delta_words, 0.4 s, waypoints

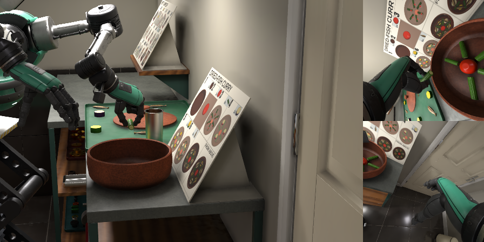R -289 335 1196, 1 100 0, 100 -1 -9, 96, tips 15 -12 123, 21 106 124, 4 106 125, -13 107 122, -28 104 102. L -146 444 1583, -6 89 45, -99 1 -15, 3, tips 16 -34 124, 16 -60 126, 6 -44 63, -10 -43 56, -22 -42 51. Base. Camera 582, 0 27 96, 100 0 0

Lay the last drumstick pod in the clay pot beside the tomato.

R away 1 tipaway 0t500500500i500500500 L left 7 down 32 near 35 ccw 1 close 3t501490497i501510497m500500500r500500500l500500500 B500500500
